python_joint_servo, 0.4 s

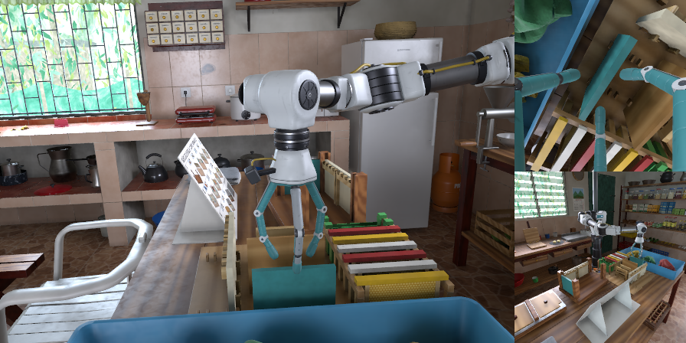R joints 79 2 -76 56 -107 94 -48, 595 122 162, 0 0 -100, 17 -98 0, 61, tips 0 -37 199, 32 18 200, -32 19 200. Torso joints 420. Base. Camera 571 756 496, 13 -96 -26, -99 -12 -4
arm.servo_j([1.376, 0.028, -1.330, 0.980, -1.876, 1.642, -0.830])
arm.gripper.move(0.061)
arm.move_thumb(0.000, -0.037, 0.199)
arm.move_index(0.032, 0.018, 0.200)
arm.move_middle(-0.032, 0.019, 0.200)
torso.move(0.420)
base.move(0.000, 0.000, 0.000)

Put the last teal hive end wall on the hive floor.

arm.servo_j([1.369, 0.034, -1.334, 0.988, -1.879, 1.636, -0.827])
arm.gripper.move(0.062)
arm.move_index(0.032, 0.019, 0.200)
arm.move_middle(-0.032, 0.018, 0.200)
